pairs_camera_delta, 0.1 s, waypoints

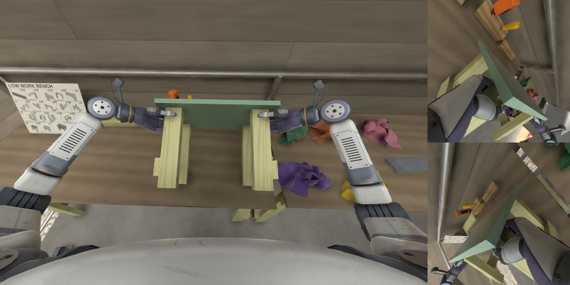R 177 -95 550, -100 -1 3, 3 14 99, 28, tips 20 39 121, 26 82 126, 3 81 125, -13 86 122, -28 89 109. L -154 -101 555, 100 2 0, 0 -14 -99, 31, tips 19 -37 123, 22 -84 128, 2 -82 126, -13 -86 122, -27 -88 109. Base. Head 0 52. Camera 699, 0 -61 -79

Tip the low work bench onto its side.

R: position x=-4 y=-13 z=+22 rotation rx=-5.0 ry=-0.9 rz=+0.6 grip=-17 thumb thumb_x=+4 thumb_y=+33 thumb_z=-20 index index_x=-3 index_y=-29 index_z=-6 middle middle_x=+2 middle_y=-27 middle_z=-8 ring ring_x=+0 ring_y=-1 ring_z=+0 little little_x=+0 little_y=-2 little_z=+0 | L: position x=+7 y=-13 z=+22 rotation rx=-0.4 ry=+0.8 rz=-0.3 grip=-15 thumb thumb_x=+5 thumb_y=-35 thumb_z=-20 index index_x=-1 index_y=+25 index_z=-3 middle middle_x=+2 middle_y=+27 middle_z=-7 ring ring_x=+0 ring_y=+0 ring_z=+0 little little_x=+0 little_y=+0 little_z=+0 | base forward=+0 left=+0 turn_left=+0.0 | head pan=-0.1 tilt=+0.0
